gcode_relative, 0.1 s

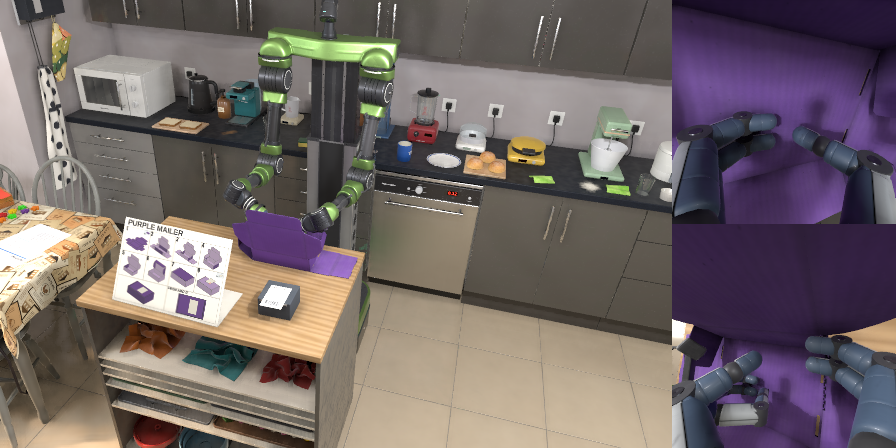R 591 -84 92, 45 39 -80, 20 -92 -33, 42, tips 0 -30 130, 12 29 131, -12 29 130. L 509 -15 10, 1 -34 -94, 0 -94 34, 16, tips 0 17 130, 12 -16 131, -12 -15 131. Base. Camera 2192 637 1249, -82 -22 -52, -28 96 4

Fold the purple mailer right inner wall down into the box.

T1 G91 G1 X-7.9 Y-0.1 Z-3.5 A0.1 B0.7 C0.0 S42.5
T2 G91 G1 X-0.3 Y0.0 Z0.2 A0.0 B0.0 C0.0 S21.6
